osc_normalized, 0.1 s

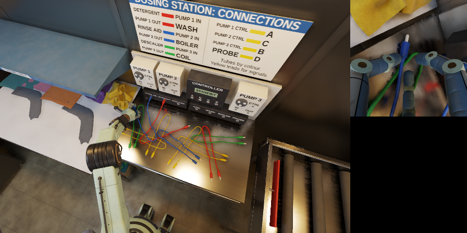R 638 367 929, 78 16 -61, 48 -78 40, 25, tips 0 -21 147, 18 10 147, -17 10 147. Base. Camera 199 -141 1909, 44 20 -88, 38 -93 -2

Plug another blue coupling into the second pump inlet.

[0.005, 0.006, 0.008, -0.017, 0.032, 0.055, 0.63, 0.000, 0.000, 0.000, 0.000, 0.000, 0.000, 0.000, 0.000, 0.000, 0.000, 0.000, 0.000]
